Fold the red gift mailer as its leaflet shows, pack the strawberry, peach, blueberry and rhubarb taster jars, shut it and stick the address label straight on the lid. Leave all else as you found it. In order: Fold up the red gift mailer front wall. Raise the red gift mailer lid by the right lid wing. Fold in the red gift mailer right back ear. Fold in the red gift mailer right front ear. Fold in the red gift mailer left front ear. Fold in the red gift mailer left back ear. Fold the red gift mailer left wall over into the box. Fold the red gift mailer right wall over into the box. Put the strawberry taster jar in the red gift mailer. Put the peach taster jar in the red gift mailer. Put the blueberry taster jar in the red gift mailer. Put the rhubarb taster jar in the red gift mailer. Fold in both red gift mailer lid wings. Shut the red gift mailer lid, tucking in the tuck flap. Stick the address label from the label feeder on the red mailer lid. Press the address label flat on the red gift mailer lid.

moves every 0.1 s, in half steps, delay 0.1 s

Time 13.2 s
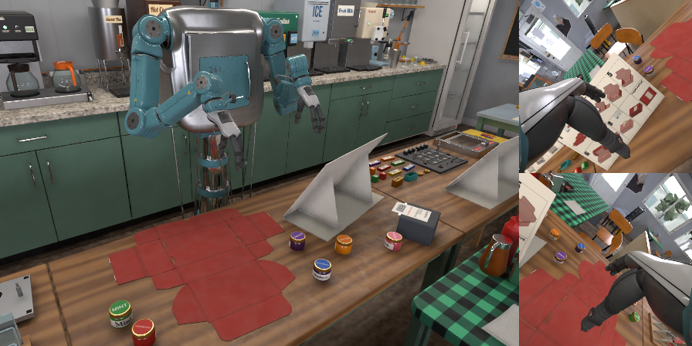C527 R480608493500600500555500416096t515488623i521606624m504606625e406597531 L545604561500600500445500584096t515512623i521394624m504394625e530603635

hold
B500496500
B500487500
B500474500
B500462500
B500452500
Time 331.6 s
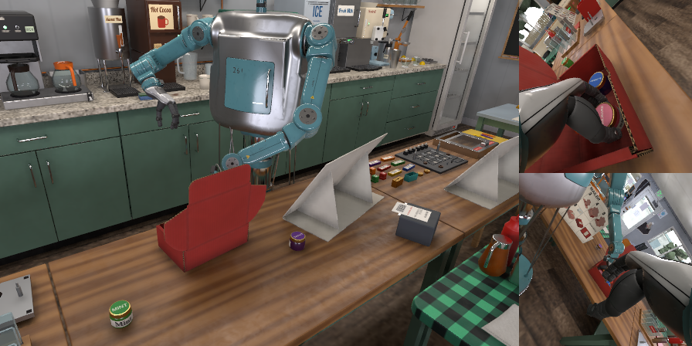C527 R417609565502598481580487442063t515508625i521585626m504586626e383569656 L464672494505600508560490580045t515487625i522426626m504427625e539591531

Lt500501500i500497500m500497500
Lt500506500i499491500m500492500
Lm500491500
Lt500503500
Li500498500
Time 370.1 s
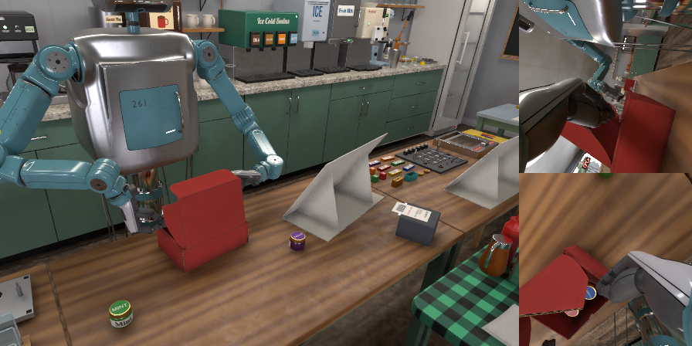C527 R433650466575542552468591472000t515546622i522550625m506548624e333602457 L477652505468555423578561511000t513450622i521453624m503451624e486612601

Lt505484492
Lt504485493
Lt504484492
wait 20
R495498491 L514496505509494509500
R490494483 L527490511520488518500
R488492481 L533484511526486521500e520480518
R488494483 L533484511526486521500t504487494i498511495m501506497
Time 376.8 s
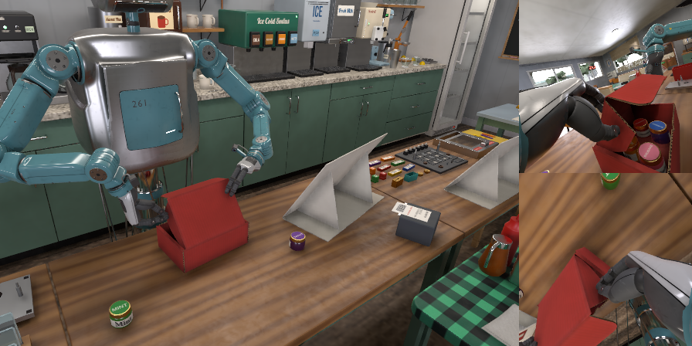C527 R435642464575542552468591472000t514546622i521550625m505548624e335600454 L479639496454572448497557582040t515480624i521425625m504426625e498600608

R495514506 L489514509489500491500
Li500502500
hold
hold
R498510504 L493512505493500493500
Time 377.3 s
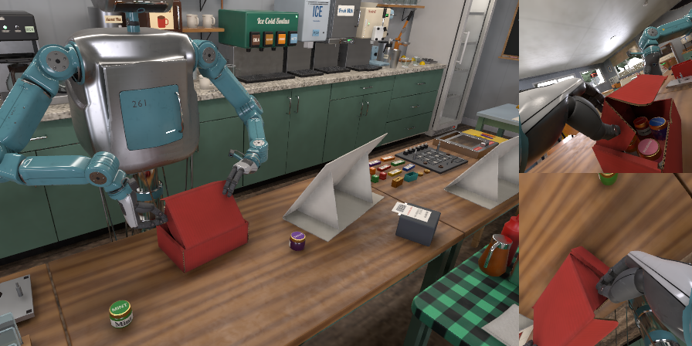C527 R434645465575542552468591472000t514546622i521550625m505548624e334600455 L478641497459571443501563578040t515480625i521425626m504426625e491605611

R495522506 L489522511484500484500
R493526507 L486526515482500482500t501501499
R495524508 L489524513482500484500
R495522506 L489522509485500488500i500503499
R498516504 L491518505489500491500t501500500
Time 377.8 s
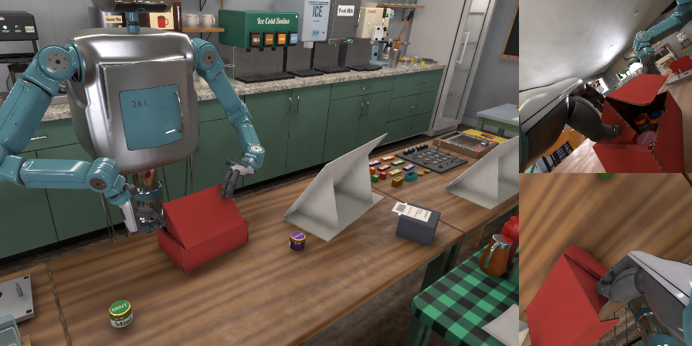C527 R433650466575542552468591472000t514546622i521550625m505548624e333601457 L476646500467567433509572569041t515481624i521425626m504426625e480611613

R498508502
R500502502 L498504500498500498500i500502500
Lt500495500i500503500m500502500
Lt500493500i500504500
Lt500494499m500502499
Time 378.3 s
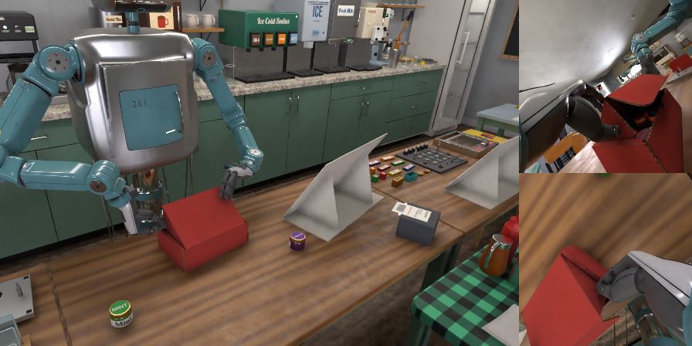C527 R433652467575542552468591472000t514546622i521550625m505548624e333602457 L475647500470566431511574566039t515480624i521425625m504427625e475614613

Lm500502499
Lt501499500m500501500
Lt501500500i500503499
R490496497500502500500 L500500498506506497500t501501501i500502500m500499501
R475488491500504502500 L504496496517516490500t501501500
R466480496500508502500 L509492495524522484500
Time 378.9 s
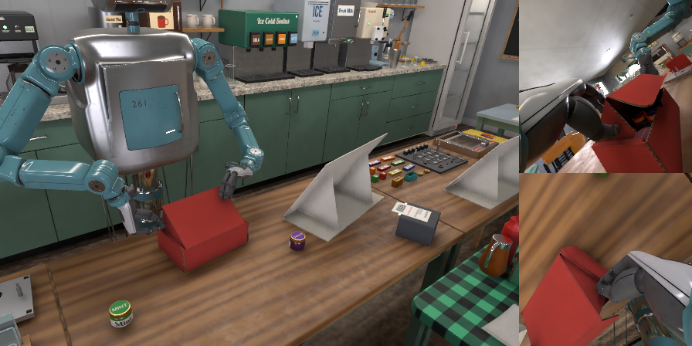C527 R431651466575542551468591473000t514546622i521550625m505548624e332601457 L475647500469568434515572568037t515480624i521426625m504428625e476613613

R471478511500514504500 L509490495528522483500i500501500
R477478524500520504500 L509490495528522483500t500501500i500499500m500498500e589442473
R479476528499522506500 L506490497528522483500
R479478530501522506500 L507490495528522483500
R481478530502522504500 L503490492528522483500i500501500
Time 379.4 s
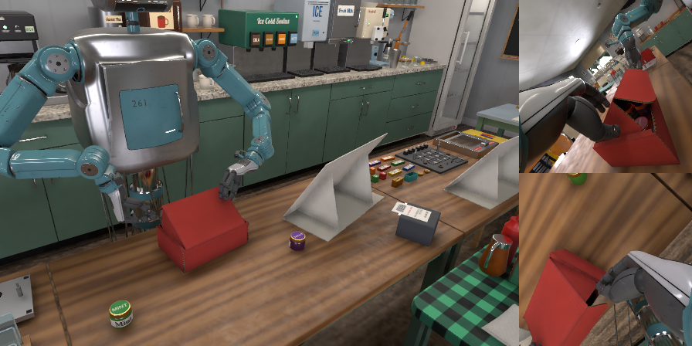C527 R425645470580545539461589478000t514546622i521550625m505548624e325598458 L477645500470586459539550577040t515480624i521424626m504426625e498600607

R487480533500520504500 L501492490528522483500i500502500
R498482536499520506500 L501494488528522483500
R514486542502518504500 L499494486528522483500i500502500
R527490545502516504500 L498494482528522483500
R535492546500514504500 L491498471528522485500i500502499
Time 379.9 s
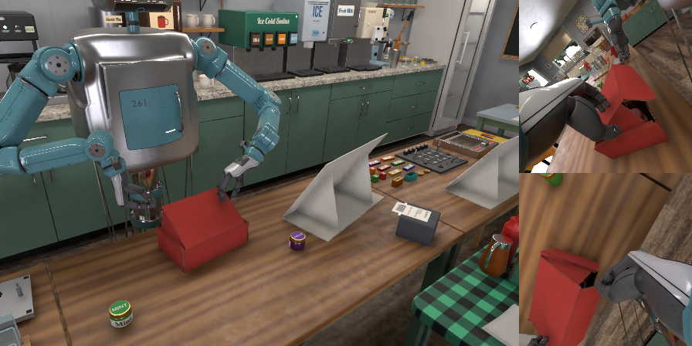C527 R424641479584548525454588486000t514546622i521550625m505548624e325602463 L478644498479597487560523576039t515481624i521426626m504426625e507594593

R540496544500512504500 L486502458528522485500
R544500541500510502500 L478506445526520485500i501500500
R546504537 L469512430524518484500
R549508535 L466516422517514488500i501498501
R549508533 L466520424
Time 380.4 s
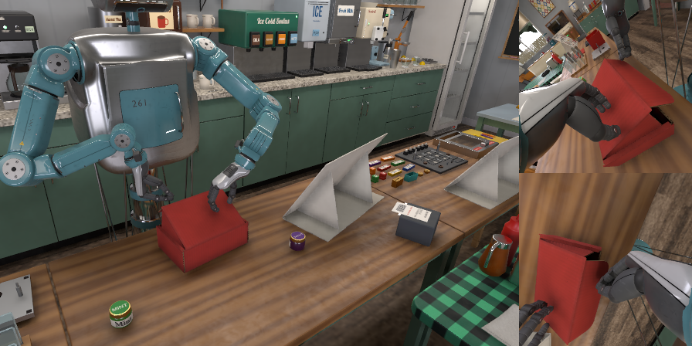C527 R435641489585550517451587490000t514546622i521550625m505548624e340613470 L474645486493599512575497567038t515481624i521429625m504426625e506592567

R539506526 L474518445i500497501
R521504514 L487510474i500496501
L497504494
Li500495500
hold
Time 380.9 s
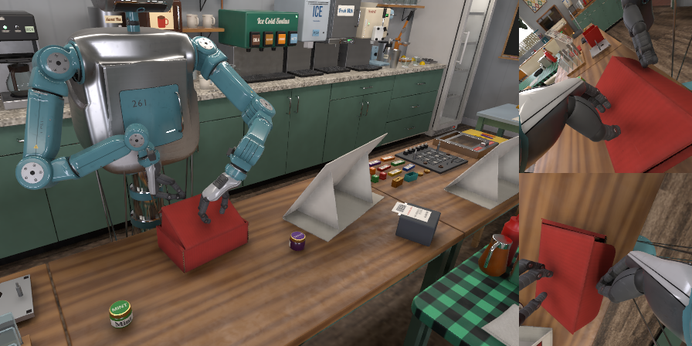C527 R442642494585550517451586489000t514546622i521550625m505548624e349617474 L469648476495599515576495565039t515481624i521428625m504426625e500592553

R500502500 Li500495500
R500512500
R500524498
R502524496
R503518494 L500502500
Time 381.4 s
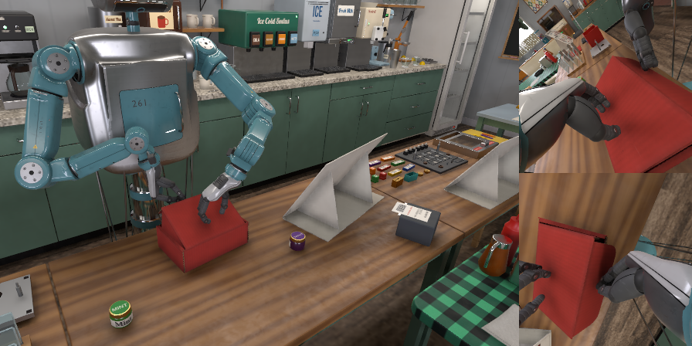C527 R442645494585550517451587490000t514546622i521550625m505548624e348617474 L469648476494599514576495565041t515481624i521424625m504426625e500592553

R505514492 Li500500501
R507512489i498481491 L502500498i500502500
R507510489 L502500498i500503500
R507510489
R507508491i498481490
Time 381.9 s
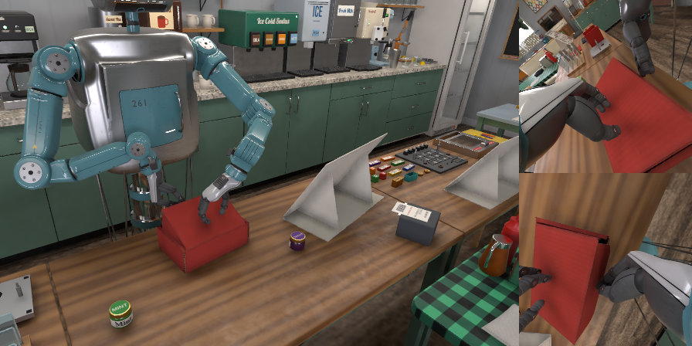C527 R443648492585550518451587490000t514546622i521550625m505548624e348617474 L470648476494599514576495565040t515481624i521425626m504426625e500592553

R507504493 L500502502i500501500
hold
hold
hold
L505498494508488503500t500502500i500498500m500497500
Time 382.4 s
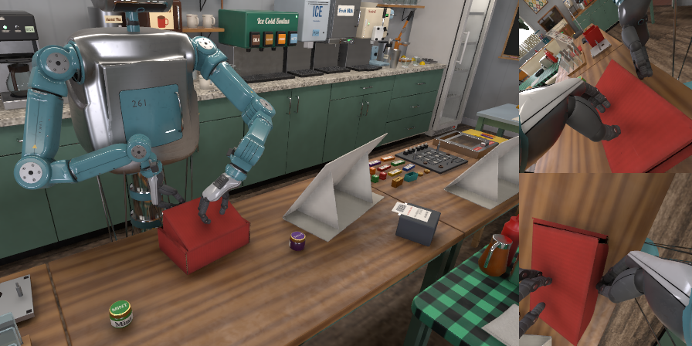C527 R444649491585550518451586490000t514547622i521550625m505548624e348616473 L470648476494599514575495565040t515481624i521426626m504426625e500592553

L509494489515476508500t500503500i500497500
L512490485519468508500t500504500i500495500m500496500
L510488485519468508500t500502500i500498500m500498500
L510488485519468508500t500505500i500496500m500496500
L510490485519468508500t500502500i500498500m500498500
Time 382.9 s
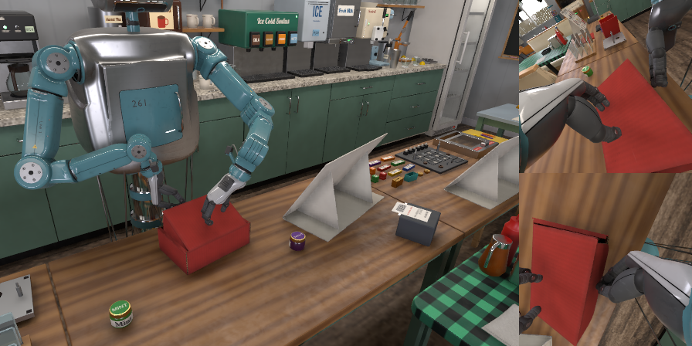C527 R444649491585550517451587490000t514546622i521550625m505548624e348616473 L471646474484595525559489580047t515484624i521422626m504422626e499591550

L509494487519468508500t500505500i500496500m500496500
L507498487519468508500t500502500i500498500m500498500
L507502489519468508500t500504500i500496500m500496500
L505504488519468508500t500502500i500498500m500498500
L505506488517468508500t500504500i500496500m500496500
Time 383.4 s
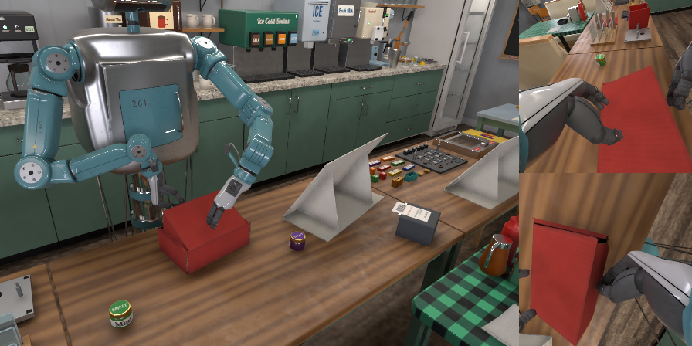C527 R444649491585550517451587490000t514546622i521550625m505548624e348616473 L473645471468588535535477591058t515489624i521417626m504417626e498589547

L505506488517468508500t500502500i500498500m500498500
L505506488519468508500t500504500i500496500m500496500e497492488
L505504488519468508500i500498500m500498500
L505504488519468508500t500504500i500496500m500496500
L505506490519468510500i500498500
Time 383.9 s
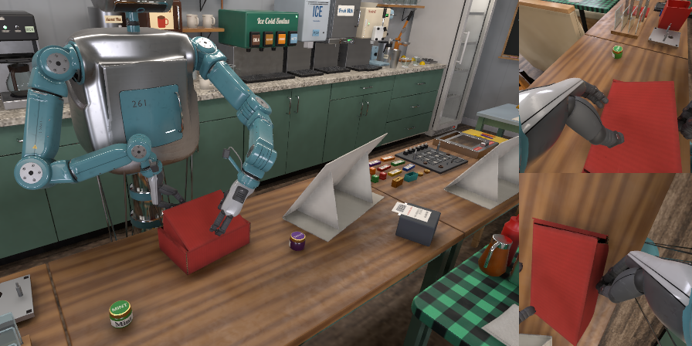C527 R444649491585550517451587490000t514546622i521550625m505548624e348617473 L473646468451579537511463592066t515494624i521412626m504412626e496588543

L505506490519468508500t500503500i500497500m500497500
L505508492517468508500
L503508492517470508500i500499500
L505512492519468508500
L505510492519468508500
